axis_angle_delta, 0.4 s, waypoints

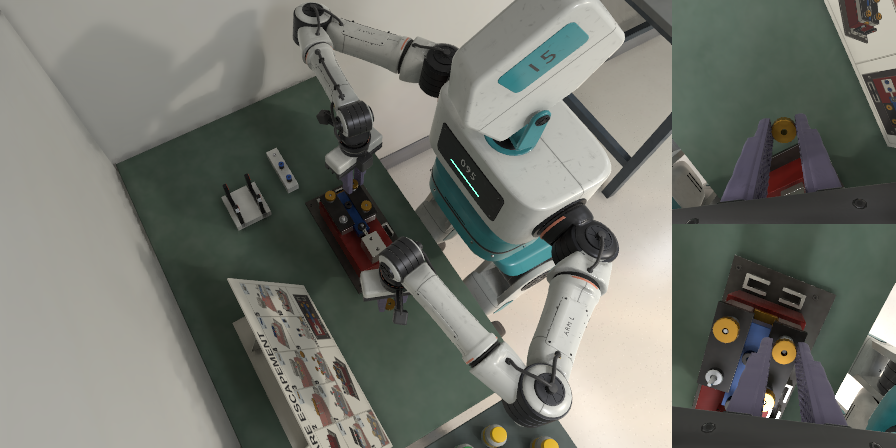R 296 -190 952, 0 1 -100, -98 -22 0, 25. L 379 116 978, 0 0 -100, 94 -34 0, 25. Base. Camera 632 372 2118, -19 -38 -91, -88 48 -1

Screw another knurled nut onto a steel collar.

right position: 0.0 -0.1 -0.2; rotation: -0.96 0.27 -0.01 0.3; gripper: 4.0
left position: 0.0 0.0 0.0; gripper: 0.0
base: 0.0 0.0 0.0
